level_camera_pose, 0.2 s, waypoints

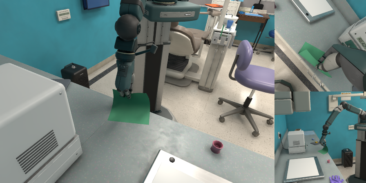R -16 383 525, 14 92 37, -32 39 -86, 0, tips 13 41 125, 16 55 126, 6 45 63. Camera 450, 2 58 82, 100 -4 0
R496596381514592537468539414000t500500500i500500500m500500500

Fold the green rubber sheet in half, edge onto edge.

R496596380521584551468555423000t504516495i503481493m500499500
